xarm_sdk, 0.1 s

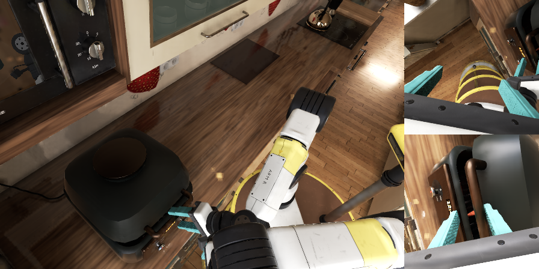R 533 38 234, 61 -37 -70, 50 -50 71, 50. L 485 248 413, 0 0 -100, 0 -100 0, 110. Camera 594 305 1005, -17 -60 -78, -98 10 14
right.set_servo_cartesian([533.4, 37.5, 233.6, 134.7, -6.9, 52.3])
right.set_gripper_position(387)
left.set_servo_cartesian([485.3, 247.6, 412.6, 180.0, 0.1, 0.0])
left.set_gripper_position(850)

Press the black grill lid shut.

right.set_servo_cartesian([529.0, 42.0, 206.3, 135.5, -7.0, 52.4])
right.set_gripper_position(385)
left.set_servo_cartesian([485.0, 247.4, 412.8, 180.0, 0.1, 0.0])
